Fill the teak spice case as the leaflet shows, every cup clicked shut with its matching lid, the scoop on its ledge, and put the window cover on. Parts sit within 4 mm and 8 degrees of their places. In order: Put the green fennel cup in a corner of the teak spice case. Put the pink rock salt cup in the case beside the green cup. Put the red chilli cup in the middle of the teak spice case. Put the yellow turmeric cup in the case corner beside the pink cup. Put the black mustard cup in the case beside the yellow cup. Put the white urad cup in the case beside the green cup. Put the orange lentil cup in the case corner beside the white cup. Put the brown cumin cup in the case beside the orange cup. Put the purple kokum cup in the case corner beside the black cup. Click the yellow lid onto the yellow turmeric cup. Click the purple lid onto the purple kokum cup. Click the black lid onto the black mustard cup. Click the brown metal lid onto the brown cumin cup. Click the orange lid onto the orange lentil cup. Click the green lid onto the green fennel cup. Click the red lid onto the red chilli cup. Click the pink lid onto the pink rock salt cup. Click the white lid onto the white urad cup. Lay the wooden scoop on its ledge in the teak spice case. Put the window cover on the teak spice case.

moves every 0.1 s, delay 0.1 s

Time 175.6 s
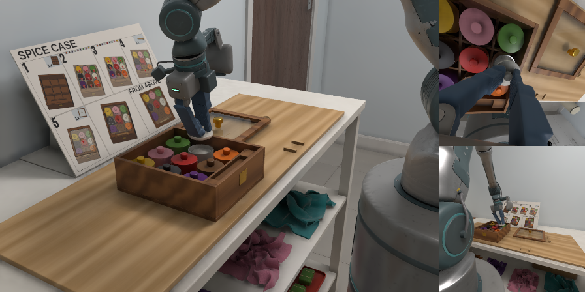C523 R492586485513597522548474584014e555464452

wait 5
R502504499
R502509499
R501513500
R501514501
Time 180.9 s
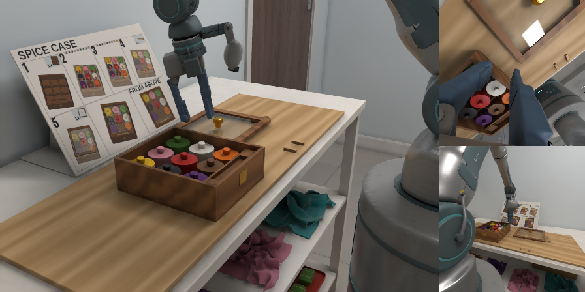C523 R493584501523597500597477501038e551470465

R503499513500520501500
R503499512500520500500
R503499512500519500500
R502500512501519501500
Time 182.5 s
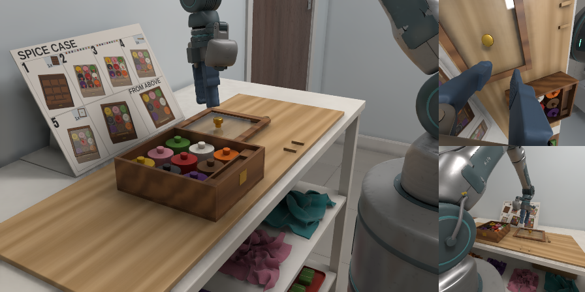C523 R495585521510598482546479413038e554475481

R502500512500519500500
R503501512501519500500
R503502512501520501500
R502503511501520501500
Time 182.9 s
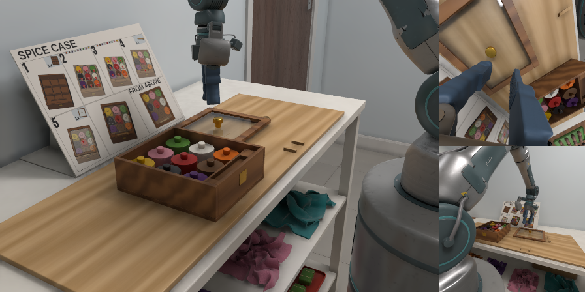C523 R496586528504598481516481403038e555475484

R502503511501520500500
R501504510501519500500
R501506510501519500500
R502508508500519500500
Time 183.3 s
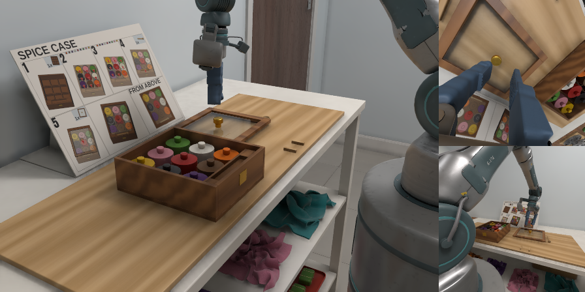C523 R496587532499598482492482402038e556476486

R502509507501520500500
R501508504501519500500
R501507502501517500500
R501505500500511500500
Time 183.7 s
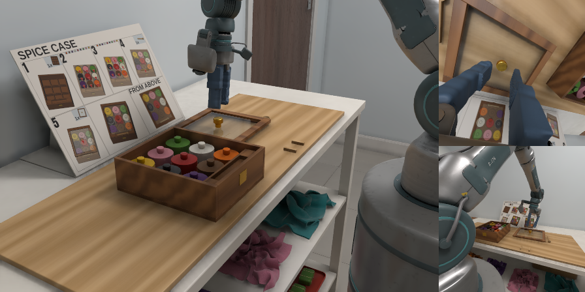C523 R497591535494598484462482409038e557477488

R501503500
hold
hold
hold
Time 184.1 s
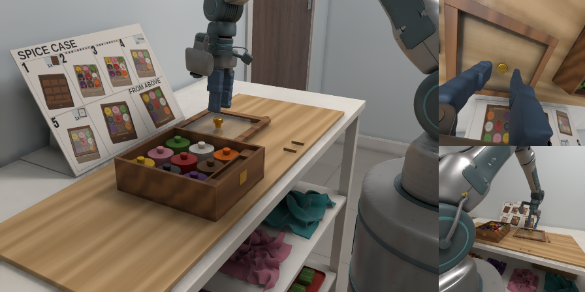C523 R497593536492598484453482414038e557477489

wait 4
R500499498
hold
hold
hold
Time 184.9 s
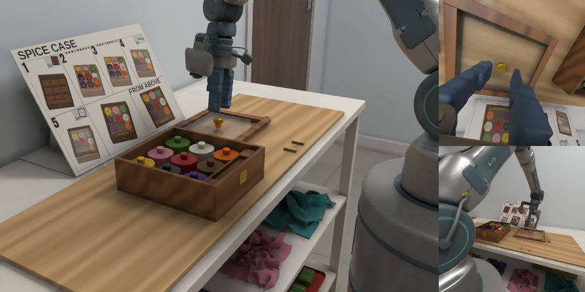C523 R497593535492598484453482413038e557477488

R500511500
R500523499
R500527499
R500521499
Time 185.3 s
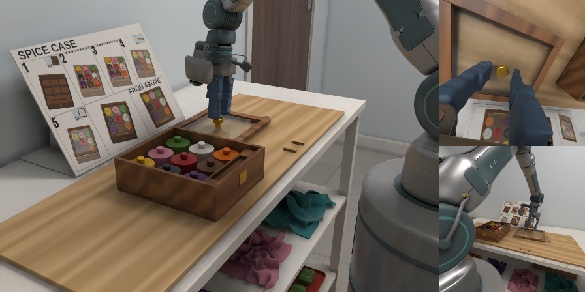C523 R496600535492598484453482413038e555479490

R501513499
R501507499
hold
R500501499500500500472
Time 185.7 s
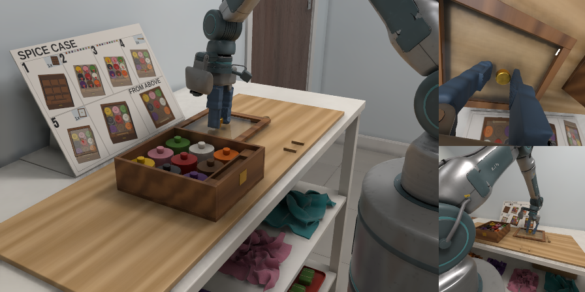C523 R496604536492598484453483413038e553482492

hold
hold
hold
hold
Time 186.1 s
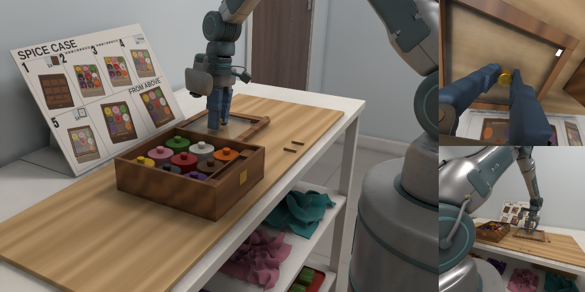C523 R496605535492598484453483413024e553482492

R501498499
R501496498
R501493496
R499491492
R496492486
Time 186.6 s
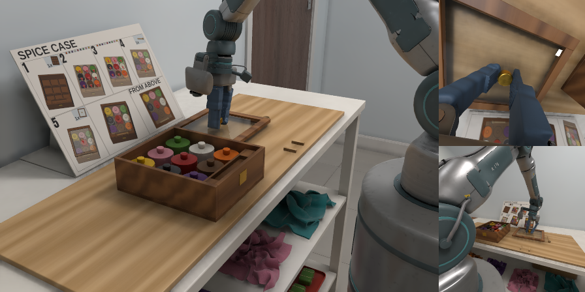C523 R496604535492598484453482413023e553481491

R495495482
R495498480
R496501484
R498503488
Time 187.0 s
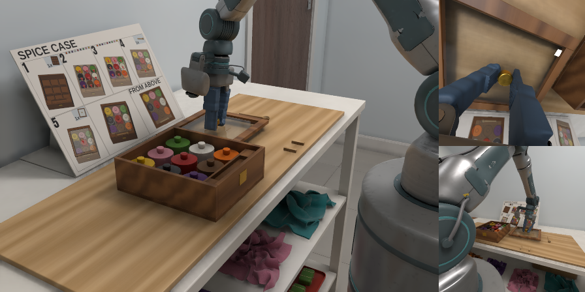C523 R494603528492598484453483413023e553479488

R499503494
hold
R501500500500500501515
R501499500501500501509
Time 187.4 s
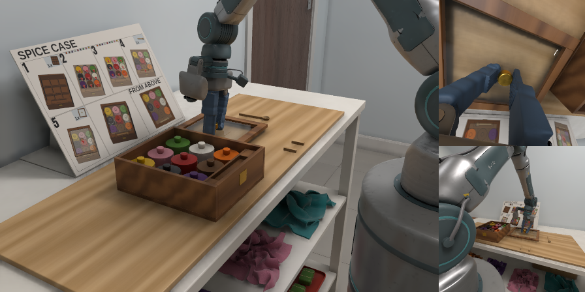C523 R494605525492598484453482413023e552479487

hold
hold
hold
hold
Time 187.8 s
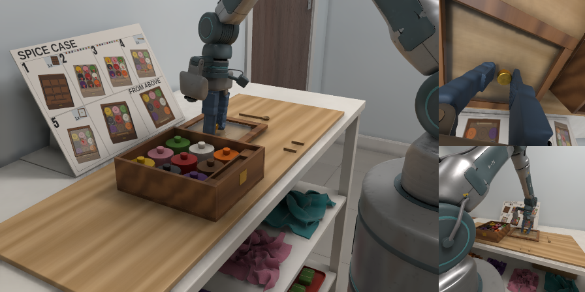C523 R494605526491599485453483413033e552479487

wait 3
R500495498
R500490497
R500483497
R501479498500501500496
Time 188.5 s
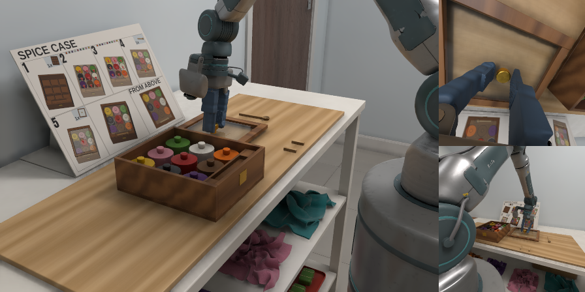C523 R493602525491599485453483413033e553478486

R501479500500507500500
R502483501499514500500
R505486504499519500500
R507488506500520500500
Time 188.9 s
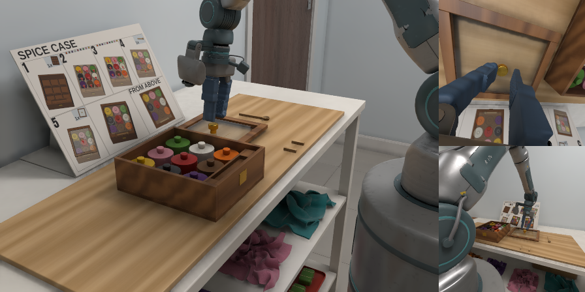C523 R494596525490598486445483418029e556474483

R509490507500520500500
R510492508500519500500
R511495509500519500500
R511496509500520500500
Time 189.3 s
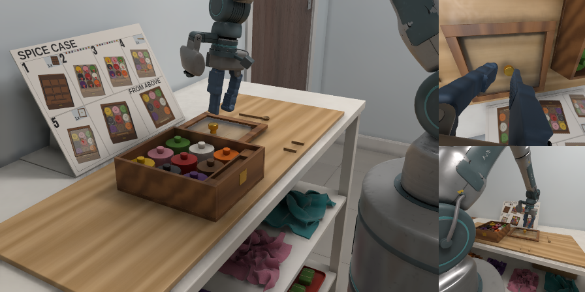C523 R497592529486598489422482440029e560471482

R511497509500520500500
R512498509500520500500
R512499509500519500500
R511498509501519500500
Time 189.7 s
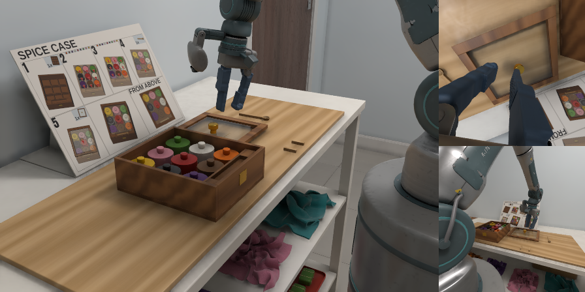C523 R502591533483598493408482465029e564470482

R511498509501520500500
R511498509501520500500
R511498509500519500500
R511499509500519500500
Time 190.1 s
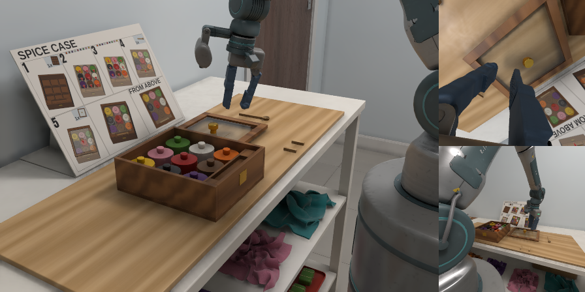C523 R506591536482598498402482488029e567468482

R511499510500520500500
R511498510501520500500
R511498509501519500500
R511498508501519500500
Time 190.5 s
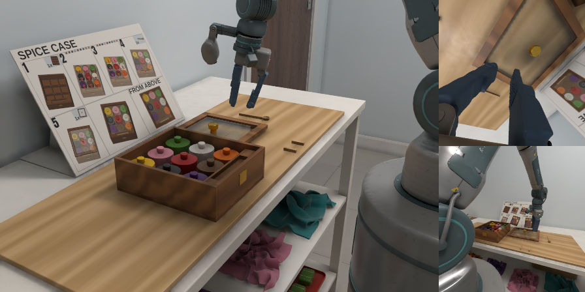C523 R510591541482598503403482516029e569467482

R511498509500520500500
R511498510500520500500
R511499509500519500500
R511499509501519500500
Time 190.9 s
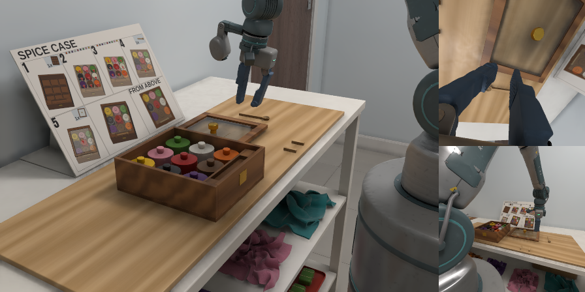C523 R515591545484598508413482546029e571467482

R511498509501520500500
R511498509501520500500
R511498509500519500500
R511498509500519500500
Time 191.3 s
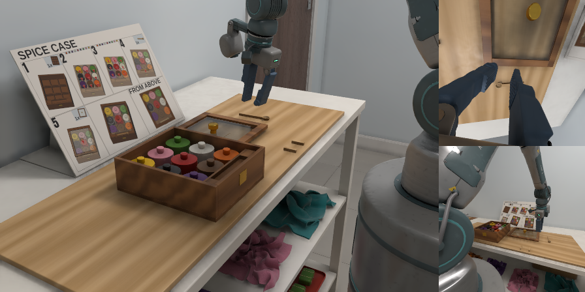C523 R519590549486598513429481568029e572466482

R512498509501520500500
R512499508501520500500
R511499508501519499500
R511499509500519499500
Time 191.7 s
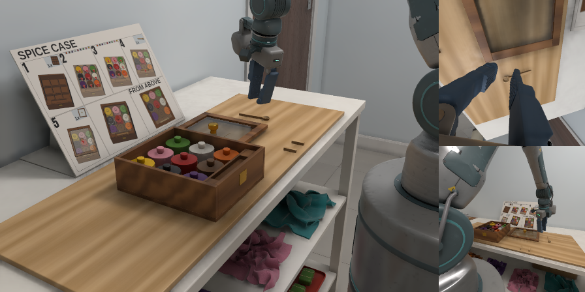C523 R523590553490598516448481583029e573466483

R511499510500520500500
R511499510500520500500
R511501509501520500500
R510502509501519500500
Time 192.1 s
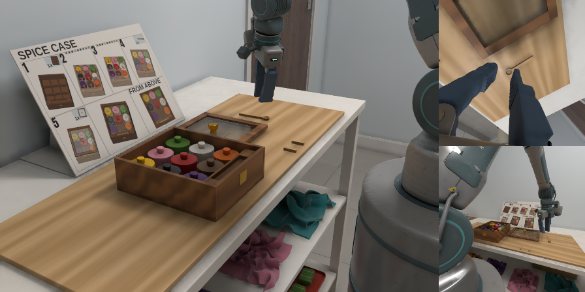C523 R528590558495598518477481595029e573467484

R510503508501519500500
R510504508500520499500
R510506507500520499500
R509507507500520499500
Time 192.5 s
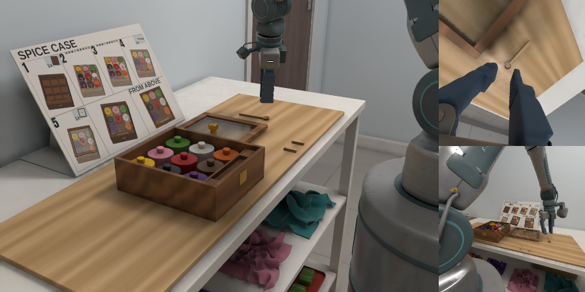C523 R532592562501598519504481598029e572469487

R507509505501519500500
R505511504501519500500
R504511502501519500500
R502508501500517500500
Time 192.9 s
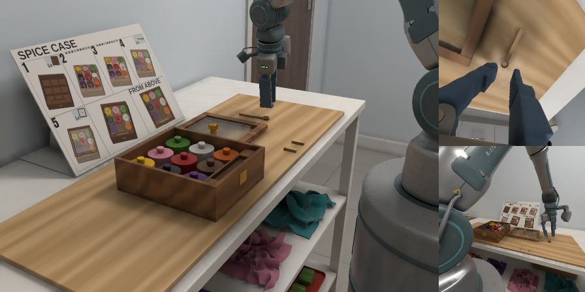C523 R534596564506598519528480594029e570472491

R501506499500511500500
R501503499
hold
R500499499
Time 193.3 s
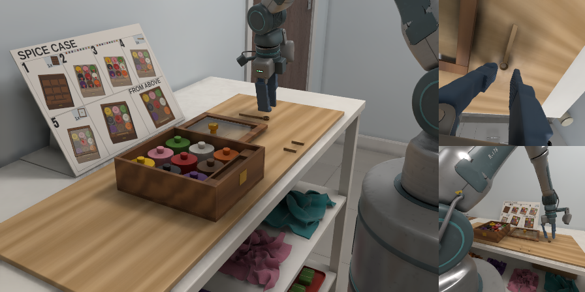C523 R535600564509598517543480588029e569474493

hold
hold
hold
R500509499501501500500
R499518499501503500500
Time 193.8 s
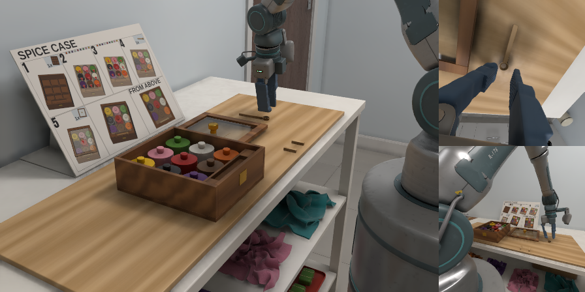C523 R535600564509598518543480588029e569474493

R499522499
R499516499
R500510498
R500505498
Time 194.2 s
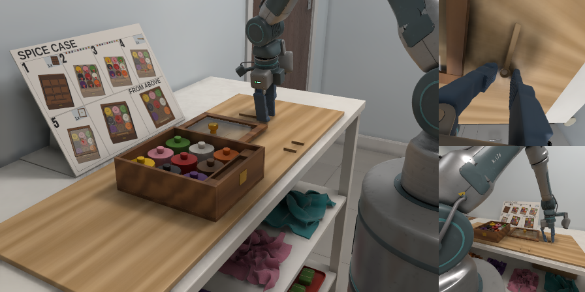C523 R535607565510598518545480587029e566477496

hold
R501503499500500499495
hold
hold
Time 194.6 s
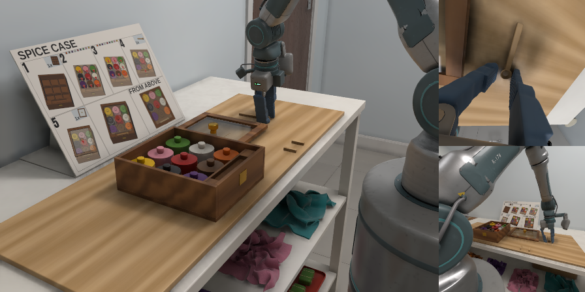C523 R534608564509598517546480587028e566478497

hold
hold
R501501500501500500493
hold
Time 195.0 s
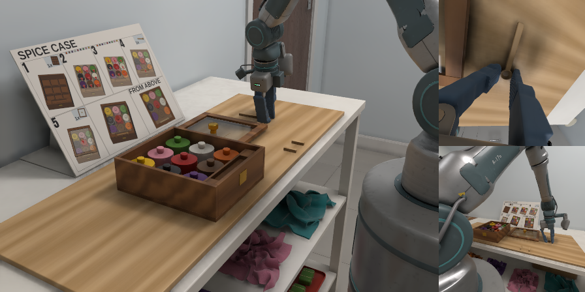C523 R534609564510598517545480587022e566478497

hold
hold
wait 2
R501498499
R500487498499497500500
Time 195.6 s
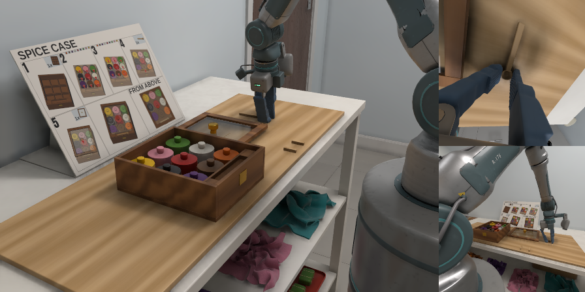C523 R534609564510598518545479587020e566478497

R499474495498493499500
R496464484497488499500
R493464471496484499500
R490470460496482499500
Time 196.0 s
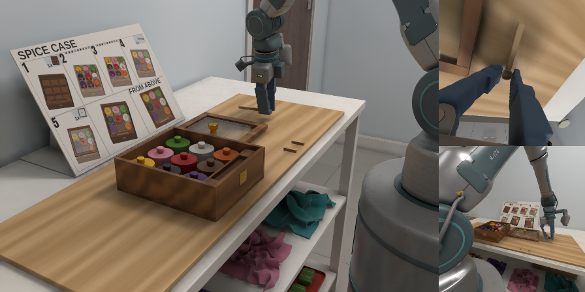C523 R534601562509598517537481591020e568473492

R488478454496481498500
R488486451496481497500
R488489451495481497500
R488489451495481498500
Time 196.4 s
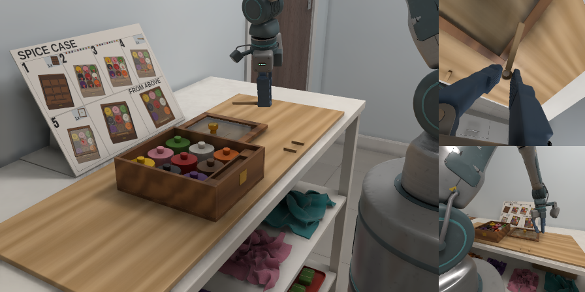C523 R530591544508599514511485598020e571465479

R487488450495481498500
R487489449496481497500
R487489449496481496500
R487489450496481496500
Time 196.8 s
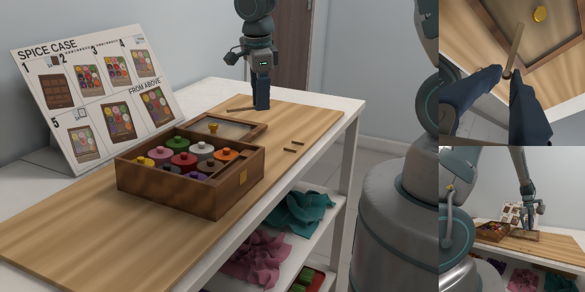C523 R525587527508599511487490599020e572461468

R487489451497481496500
R488489450497481496500
R487489450497481496500
R487489450497480496500
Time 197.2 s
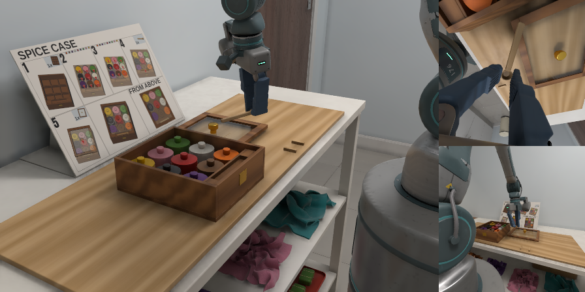C523 R519583504511599511457495590020e574458458

R487490451497480496500
R488490451498481496500
R488491451498481496500
R488498451498481495500
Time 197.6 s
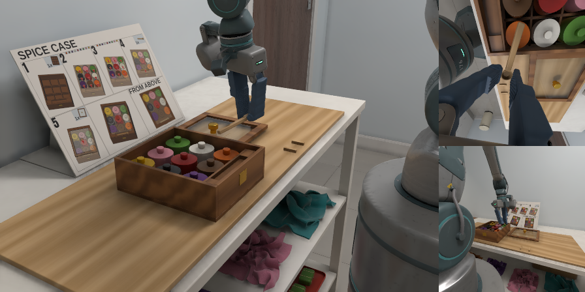C523 R514579484515598512434501575020e575456450

R488508455499482495500
R492515469499485496500
R496517485499489498500
R500513495499494500500
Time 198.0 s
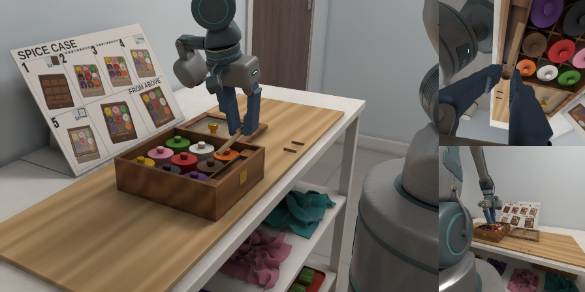C523 R509581466518597516417506556020e570457445

R501507498
hold
R501500500500500500500
hold
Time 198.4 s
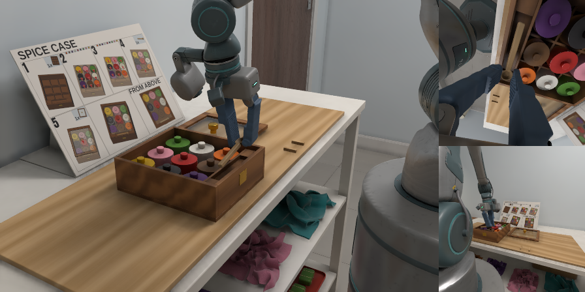C523 R509585465517597516414507551020e568458445

hold
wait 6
R502499501
hold
hold
